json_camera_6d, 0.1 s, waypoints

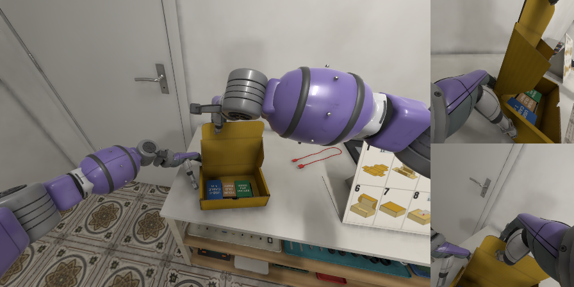R 3 -50 493, -12 59 80, -7 -81 59, 19, tips 16 32 123, 21 65 124, 4 67 124, -13 70 121. L -40 121 613, 61 78 14, -54 54 -64, 94, tips 15 7 125, 21 -102 125, 4 -101 126, -13 -102 122. Base. Camera 1312, 0 -75 -66
{"right": {"position": [0.003, -0.050, 0.493], "rotation": [-0.990, -0.017, -0.141, -0.070, -0.806, 0.588], "gripper": 0.019, "thumb": [0.016, 0.032, 0.123], "index": [0.021, 0.065, 0.124], "middle": [0.004, 0.067, 0.124], "ring": [-0.013, 0.070, 0.121]}, "left": {"position": [-0.040, 0.121, 0.613], "rotation": [0.576, -0.321, -0.752, -0.542, 0.539, -0.645], "gripper": 0.094, "thumb": [0.015, 0.007, 0.125], "index": [0.021, -0.102, 0.125], "middle": [0.004, -0.101, 0.126], "ring": [-0.013, -0.102, 0.122]}, "base": [0.000, 0.000, 0.000]}

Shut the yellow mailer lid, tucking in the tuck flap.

{"right": {"position": [0.003, -0.050, 0.492], "rotation": [-0.990, -0.017, -0.141, -0.070, -0.806, 0.588], "gripper": 0.014, "thumb": [0.015, 0.033, 0.124], "index": [0.021, 0.061, 0.125], "middle": [0.004, 0.060, 0.126], "ring": [-0.013, 0.064, 0.121]}, "left": {"position": [-0.040, 0.121, 0.613], "rotation": [0.577, -0.321, -0.751, -0.542, 0.538, -0.646], "gripper": 0.093, "thumb": [0.015, 0.007, 0.125], "index": [0.021, -0.100, 0.125], "middle": [0.004, -0.101, 0.126], "ring": [-0.013, -0.102, 0.122]}, "base": [0.000, 0.000, 0.001]}
